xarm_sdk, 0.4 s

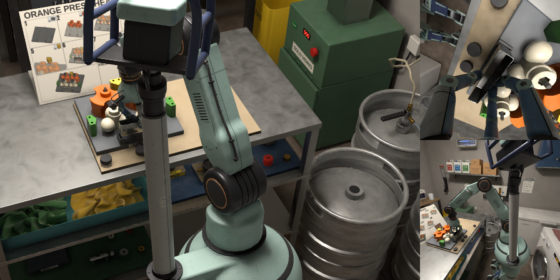R 429 101 95, -8 -7 -99, 100 1 -8, 17, tips 0 -24 147, 7 11 142, -8 11 142. Base. Camera -1016 544 1444, 66 -31 -69, -39 -92 4
arm.set_servo_cartesian([429.3, 100.6, 94.9, -175.4, 4.2, 90.7])
arm.set_gripper_position(104)
arm.move_thumb(0.0, -24.3, 146.8)
arm.move_index(6.9, 10.5, 142.1)
arm.move_middle(-7.9, 10.5, 142.0)
base.move(0.0, 0.0, 0.0)

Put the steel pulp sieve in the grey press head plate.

arm.set_servo_cartesian([430.1, 99.4, 89.0, -175.2, 6.6, 90.5])
arm.set_gripper_position(12)
arm.move_thumb(0.0, -11.2, 141.6)
arm.move_index(5.4, 2.7, 140.2)
arm.move_middle(-6.6, 3.7, 140.0)
